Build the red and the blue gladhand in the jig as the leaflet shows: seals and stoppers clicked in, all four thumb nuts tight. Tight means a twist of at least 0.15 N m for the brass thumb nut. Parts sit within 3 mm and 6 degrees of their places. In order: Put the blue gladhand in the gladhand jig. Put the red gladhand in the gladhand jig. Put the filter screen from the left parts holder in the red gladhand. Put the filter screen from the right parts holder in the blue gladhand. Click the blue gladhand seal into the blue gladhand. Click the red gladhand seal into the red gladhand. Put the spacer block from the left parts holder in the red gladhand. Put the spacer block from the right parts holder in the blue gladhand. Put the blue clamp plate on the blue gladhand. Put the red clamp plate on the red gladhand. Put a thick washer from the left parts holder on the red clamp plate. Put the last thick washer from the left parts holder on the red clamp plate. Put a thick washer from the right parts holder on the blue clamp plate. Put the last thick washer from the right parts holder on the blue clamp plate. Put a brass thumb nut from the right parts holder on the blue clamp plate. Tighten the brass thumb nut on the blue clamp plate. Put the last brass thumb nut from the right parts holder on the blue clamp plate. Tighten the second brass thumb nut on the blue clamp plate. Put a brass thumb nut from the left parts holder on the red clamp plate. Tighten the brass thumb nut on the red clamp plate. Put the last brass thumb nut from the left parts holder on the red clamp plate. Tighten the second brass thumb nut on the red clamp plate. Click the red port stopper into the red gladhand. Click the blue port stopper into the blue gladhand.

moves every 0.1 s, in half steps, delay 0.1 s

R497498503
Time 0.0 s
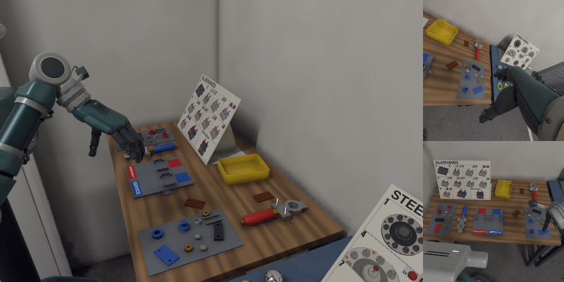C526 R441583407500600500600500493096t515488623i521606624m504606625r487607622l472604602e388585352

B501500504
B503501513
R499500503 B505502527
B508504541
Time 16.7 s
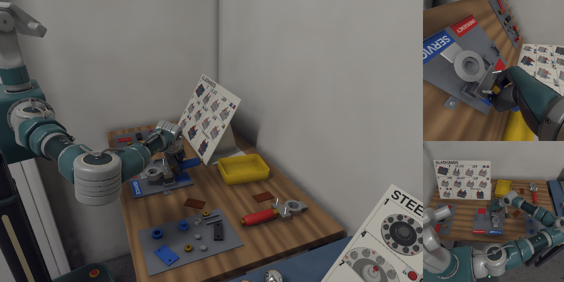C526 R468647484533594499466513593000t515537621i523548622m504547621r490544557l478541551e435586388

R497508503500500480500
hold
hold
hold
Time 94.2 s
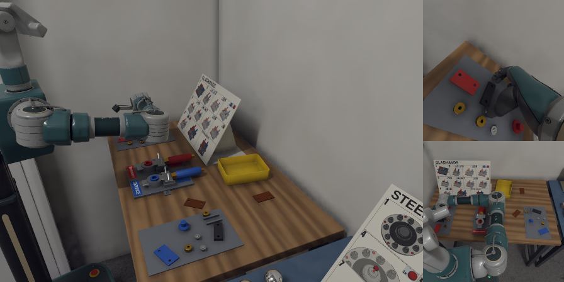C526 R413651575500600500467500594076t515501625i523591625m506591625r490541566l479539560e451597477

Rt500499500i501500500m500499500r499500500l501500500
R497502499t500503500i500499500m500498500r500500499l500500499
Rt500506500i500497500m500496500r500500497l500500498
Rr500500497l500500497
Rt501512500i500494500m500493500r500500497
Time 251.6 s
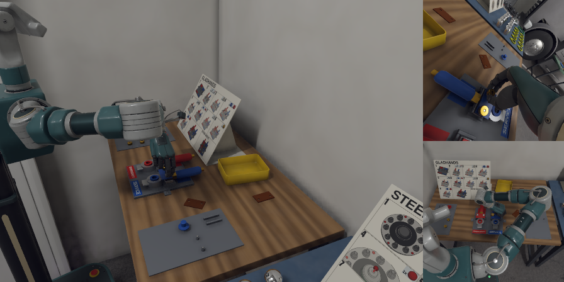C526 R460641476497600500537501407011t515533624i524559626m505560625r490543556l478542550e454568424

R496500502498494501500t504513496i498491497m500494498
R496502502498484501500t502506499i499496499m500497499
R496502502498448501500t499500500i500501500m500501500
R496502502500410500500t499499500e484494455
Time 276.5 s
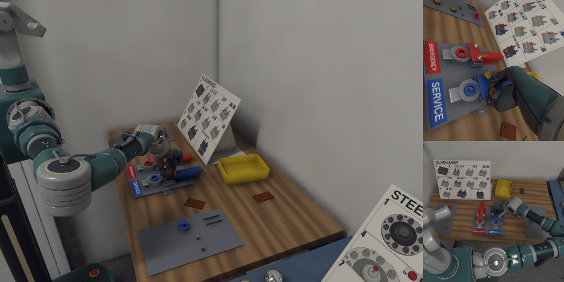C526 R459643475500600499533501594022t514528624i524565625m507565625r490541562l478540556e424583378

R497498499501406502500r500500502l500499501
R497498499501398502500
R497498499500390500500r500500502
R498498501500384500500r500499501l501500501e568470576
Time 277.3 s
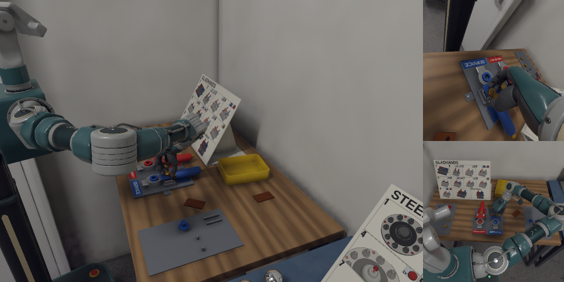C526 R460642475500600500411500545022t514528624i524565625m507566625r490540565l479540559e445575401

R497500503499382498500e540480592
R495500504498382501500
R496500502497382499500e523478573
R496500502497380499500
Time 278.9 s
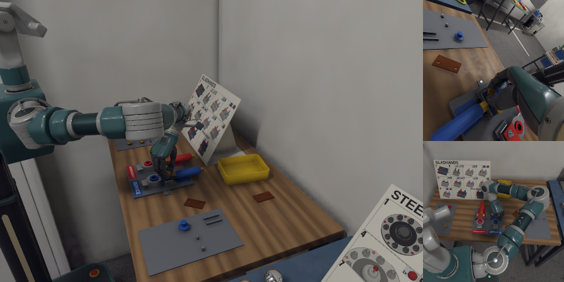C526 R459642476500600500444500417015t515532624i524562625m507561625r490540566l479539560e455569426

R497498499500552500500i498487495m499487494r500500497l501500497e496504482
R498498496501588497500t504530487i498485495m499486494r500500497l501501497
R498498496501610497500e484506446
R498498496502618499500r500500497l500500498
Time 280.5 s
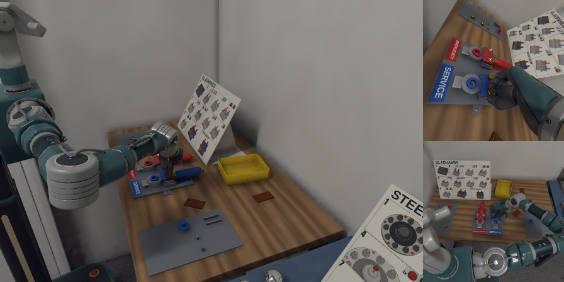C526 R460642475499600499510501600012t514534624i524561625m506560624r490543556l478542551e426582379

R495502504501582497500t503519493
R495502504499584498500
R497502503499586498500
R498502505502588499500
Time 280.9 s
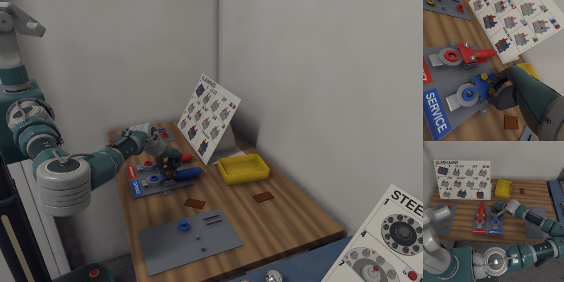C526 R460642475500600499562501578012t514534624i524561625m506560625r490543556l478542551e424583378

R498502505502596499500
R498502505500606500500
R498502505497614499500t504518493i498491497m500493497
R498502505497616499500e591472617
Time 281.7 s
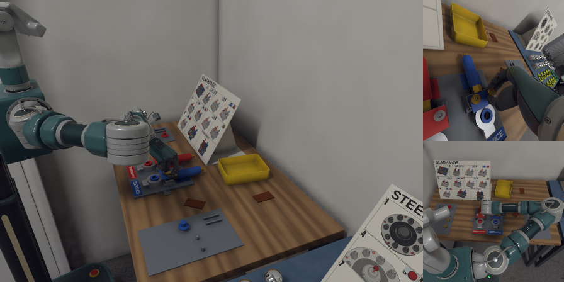C526 R459643476500600501585500448012t514533624i523560625m507560624r490543556l478542551e450575411

R497498503498594501500t506527489i498487495m499489495e518454567
R499498503498550501500
R498500501500516500500m500489495
Rt506525490
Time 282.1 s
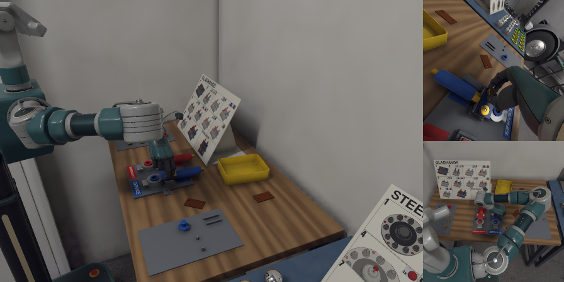C526 R459643476500600500539500408011t514534624i523561625m505560624r490543556l478542551e454569424

Rt505524490i498487495m500490495
R498500501500500500500t505523491i498488496m500491496
hold
hold
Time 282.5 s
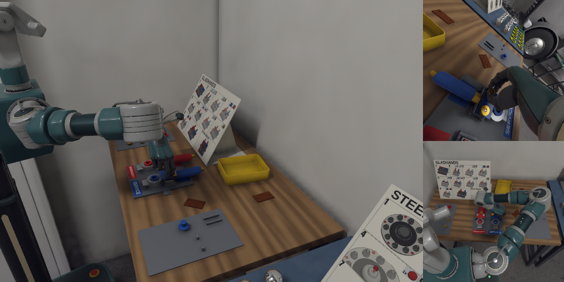C526 R459643476501600500538500407012t514534624i523561625m506559624r490543556l478542551e454570424

hold
R498500501498496501500t504520492i498490496m500493497
R499500503499486503500t502509498i499496499m500497499
R499500503499450503500t500499500i500501500m500501500
R498500501499414503500m500501500
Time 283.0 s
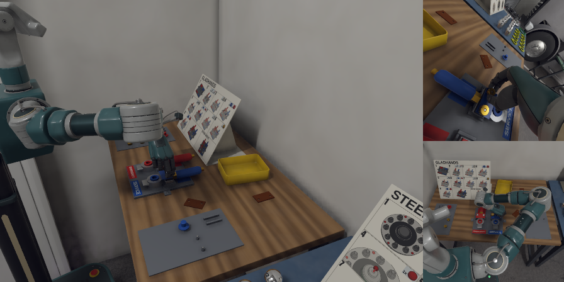C526 R459643476500600500549500413014t515533624i523562625m506560625r490543556l478542551e454569422

R498500501498394501500t500498500i500501500m500502500e474496430
R497500499498390501500t500498500i500502500m500502500
R496500500498388501500t500498500i500503500m500502500
R493500499500388500500i500501500m500502500
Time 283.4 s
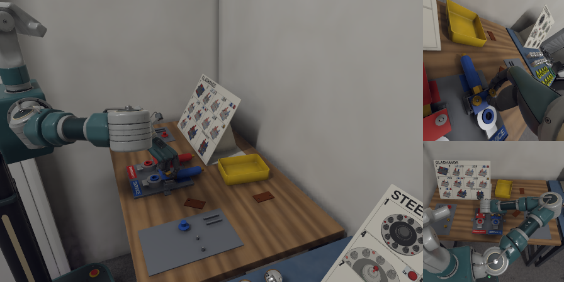C526 R460643476499600500592501461018t515530624i523564625m506563625r490543556l478542551e450569412

R495500498500388500500m500501500
R497500497500390500500t499498500
R497500499500396500500
R498500501500404500500
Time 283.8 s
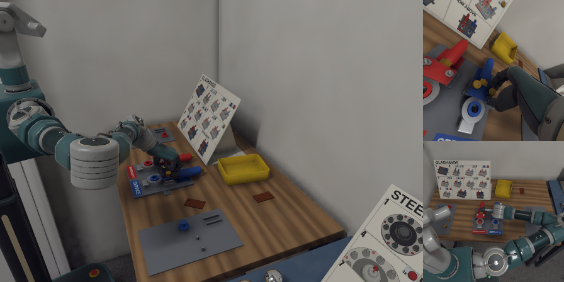C526 R459643476499600499594501535020t515529624i523564625m506564625r490543556l478542551e436577389

R498500501502410499500
R497500499503414501500t499500500
R497498499501416502500
R496498500501418502500i500496499
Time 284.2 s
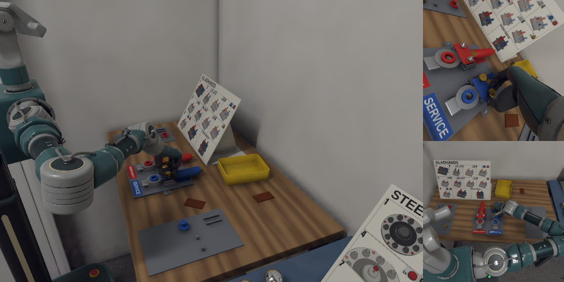C526 R460643476501600499556500583023t515528624i523568626m506564625r490543556l478542551e424583378

R494498501502418504500t500501500
R489498501502426504500i501492498
R485498500500454504500i502490498
R480498500500480504500i502488497
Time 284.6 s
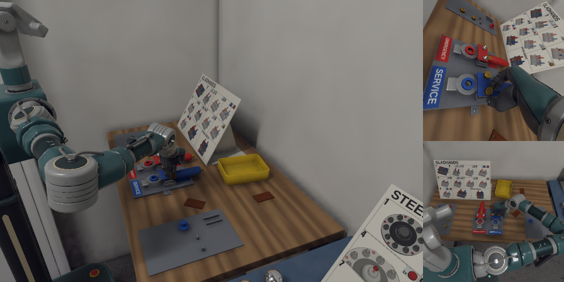C526 R462642476502600500507500600023t514529624i521571626m506564625r490543556l478542551e426582379

Ri503487497
Ri503486497
Ri503485496
Ri502484496
Ri502483495
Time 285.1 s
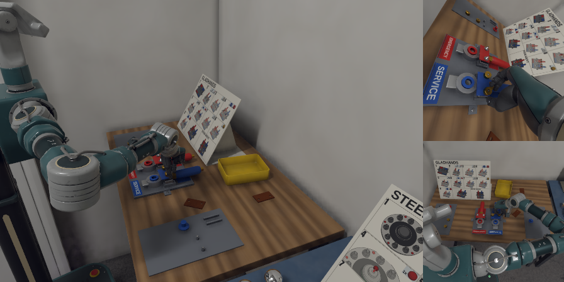C526 R462642476503600501506499600023t514529624i522570626m506564625r490543556l478542551e426582379

hold
Ri501482494
Ri501481494
Ri501480494
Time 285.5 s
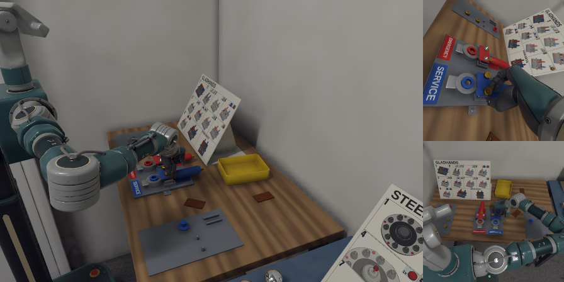C526 R462642476503600501506499600023t514529624i522569626m506564625r490543556l478542551e426582379

R470502496i501480493
R463502495i501479493
R460502494i501478492
hold
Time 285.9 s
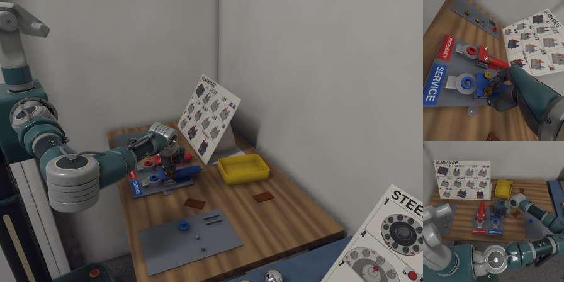C526 R462642476504600501507498600023t514529624i522569626m506564625r490543556l478542551e425583379

R461504496i500477492
Ri500476491
hold
Rt501502501i502486497m500497501r500497510l501497509
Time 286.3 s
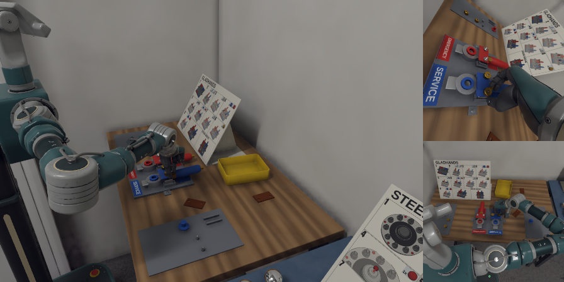C526 R462642476504600502508498600022t514529624i522569626m506564625r490543556l478542551e424583378

R463504495496494511500t501503501i502491499m500496501
R463506495496496511500t501504500i502493499m500495500
R466506498495498509500t500505500i503490499m500494500
R470506501495500509500t500505500
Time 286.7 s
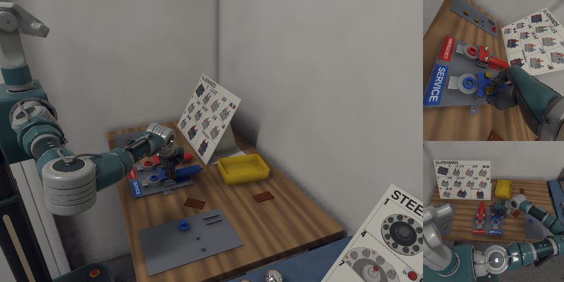C526 R461642475504600501510498599018t515533625i519573627m506559626r490540566l479539560e424583377

R470506503498504510500t500505500m500497500
R470508503498512510500t500499499i505486498
R472508502497522508500t501499499
R472508502497530508500t501504499i504490498m500499499
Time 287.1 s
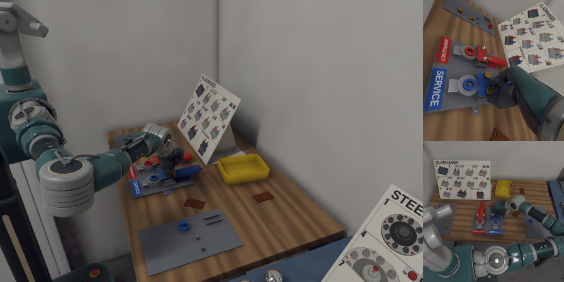C526 R460642475503600501522499598017t514533624i520572628m506556626r490540566l479539560e423583377

R472508502499534507500t502518495i502484496m500493497r500500499l500500498
R477508502499536507500t504530488i501478493m499487493r500500497
R479508503499538507500t507535483i500474491m499484491l501500497
R480508505498538505500t508533484r500500497
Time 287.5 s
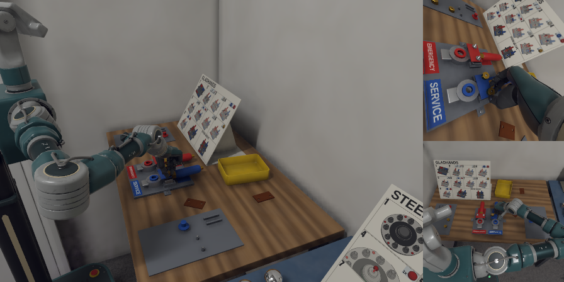C526 R460642475502600501543498590012t511537624i522572627m505556625r490540564l479539558e421584376

R481506507498538505500r500500497l501501497
R481506507498538505500i499476492
R482506508500538504500r500500497l500500498
R484506508500538504500l500500498
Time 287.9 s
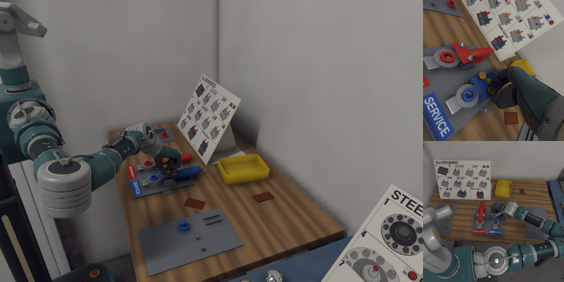C526 R459642475502600500566499575007t511540623i524569626m505555624r490540560l479540555e423584377

R484506508500540504500r500501497l500500498
R484506509500540504500
R486504509500540504500i497480493l500501498
R486504509502540504500t510527487r499501499
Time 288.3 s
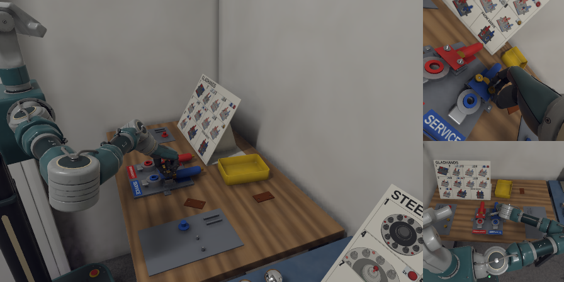C526 R459642475502600500586499551000t508543621i525566626m505549621r491541557l479540552e428582381

R489506509499540503500i496480493m500493496r499501499e533484529
R491506509499540503500e536480536
R493506508499540503500t511523489r500501499l500501499
R494506507499540503500
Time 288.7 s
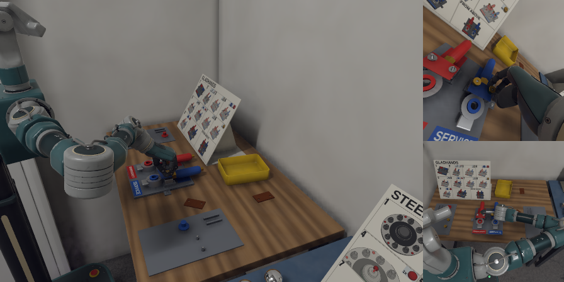C526 R458643475501600500596499529000t506544621i526565626m503548621r490542557l478541551e433579386

R494504507499540503500t511522490i496483494m502493496r500501499
R494504511501536502500
R500510515499524503500i496480493
R502510519m501500500l501500500
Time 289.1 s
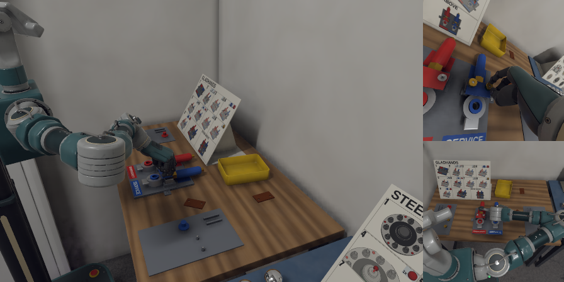C526 R457642473502600501600498504000t515554617i526569626m505542618r490543556l478542551e439577392

Rt505511495i496479494
Rt506510495i496482495m500503504
R497502503498500501500t505511495
Ri497484495
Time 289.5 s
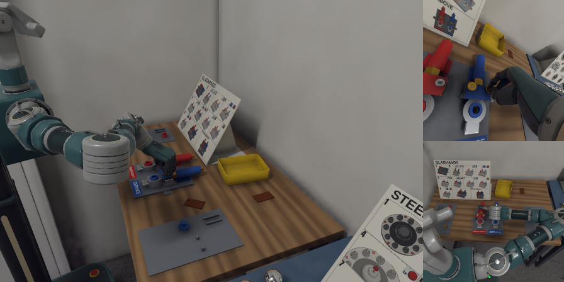C526 R459642474502600500600498501000t513556617i524562625m505539616r490543556l478542551e440577394

Rm500502503
Rt505509496
Rt504509495
R492502506t503503499i498488496m500504503
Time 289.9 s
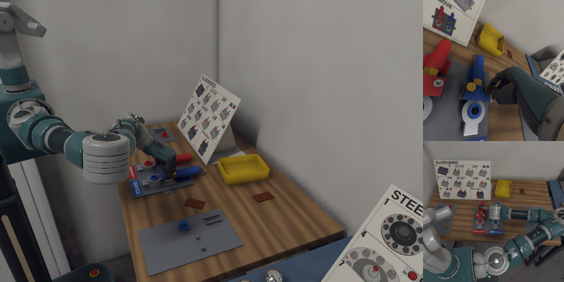C526 R459642473502600499600498501000t514557617i524562626m505540618r490543556l478542551e440577394

R495496503t502495502i498491497m501507505
R494490501t502492504i498493498m501508506
R494484501t501490504i499494498m501509505
R495484503t500490504i499495498m501509505r500500501l501500501
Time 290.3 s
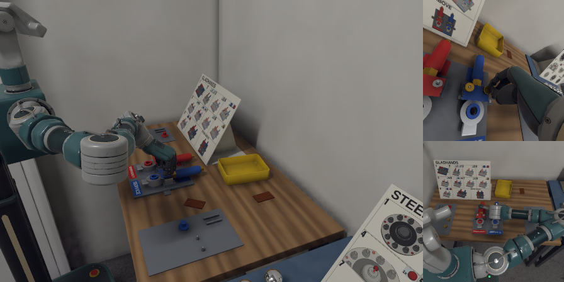C526 R459640473502600499600498501000t516555619i524562626m505541619r490543556l478542551e439577393

Rt499490504i499496499r500499502l501499502
R496496500t498490504m501508504r500499503l501499503
Rt498489504r500499504l500499503
Ri500498499m501507504r500499504l500499503
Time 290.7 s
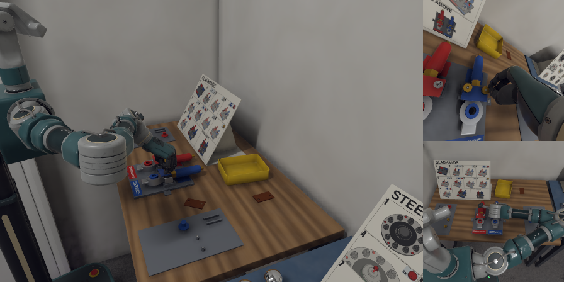C526 R459639473502600499600498502000t518551620i524561626m506545621r490542559l479541553e438577392

Rr500499503l500499503
Rr500499503
R495500503500498500500t498492503i500498500m500505503
R495500504501478502500t497489503i499500500m500508503l501500501
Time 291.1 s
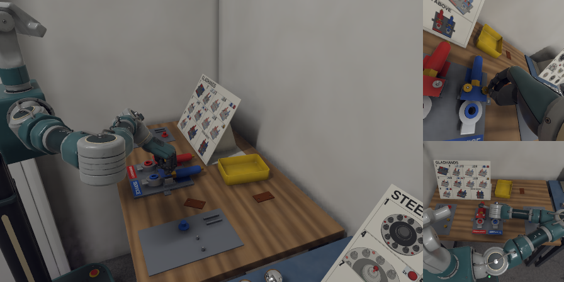C526 R459638473502600499600498502000t518549621i524561625m506547622r490541562l478539556e438577392

R495500504501456502500t498483503i500504500m501515503r500500502l500500502
R495500504501442502500t498479503i500506500m501518502r500500502l500500502
R495500504501438502500m500514501r500500502l500500502
R497500503501438502500i500503500r500500502
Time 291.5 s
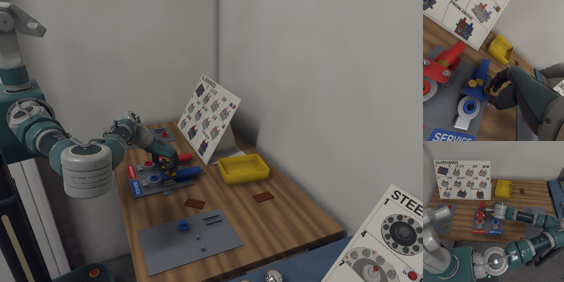C526 R459638474502600500595499531018t515531624i524565625m507562625r490541565l478539558e432579385

R499498503501438502500
R499498503501438502500m500501500
R498498505501438502500
R498498505501438502500
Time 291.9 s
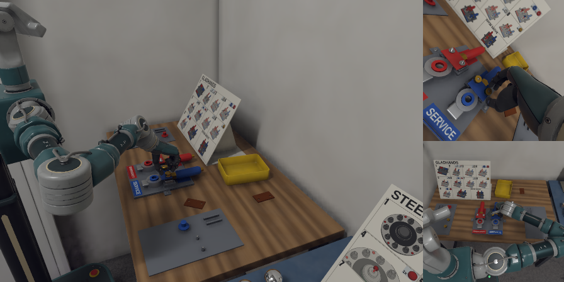C526 R459638474500600500573500568026t515527625i524567625m506567625r490541566l478539559e424583378

R497498503500436500500
R497498503500436500500
R497498503500438500500
R498500505501438502500
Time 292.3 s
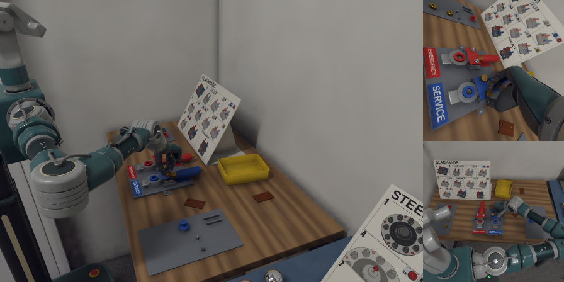C526 R459638475500600500538500593026t515527625i524567625m506567625r490541566l478539559e422584376

R497500503501440502500
R497498503500458500500
hold
R496498500500496500500
